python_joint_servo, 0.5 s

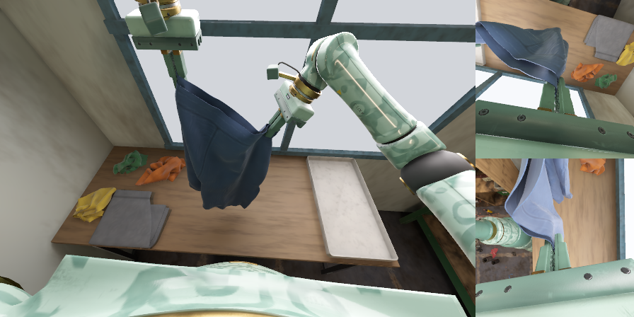R joints 62 22 -49 92 124 -121 -1, 453 -47 1314, -10 46 -88, 98 21 0, 3. L joints 117 34 -98 94 151 -117 -79, 442 162 1449, 0 0 -100, -4 100 0, 3. Torso joints 619. Base. Head 5 52. Camera 88 7 1650, 61 5 -79, 9 -100 0
right.servo_j([1.085, 0.381, -0.850, 1.598, 2.160, -2.104, -0.026])
right.gripper.move(0.003)
left.servo_j([2.036, 0.596, -1.711, 1.632, 2.643, -2.050, -1.387])
left.gripper.move(0.003)
torso.move(0.619)
base.move(0.000, 0.000, 0.000)
head.move(0.088, 0.906)

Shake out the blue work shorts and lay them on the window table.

right.servo_j([1.218, 0.457, -0.939, 1.638, 2.261, -2.178, 0.113])
right.gripper.move(0.000)
left.servo_j([2.085, 0.588, -1.799, 1.636, 2.634, -1.965, -1.093])
left.gripper.move(0.000)
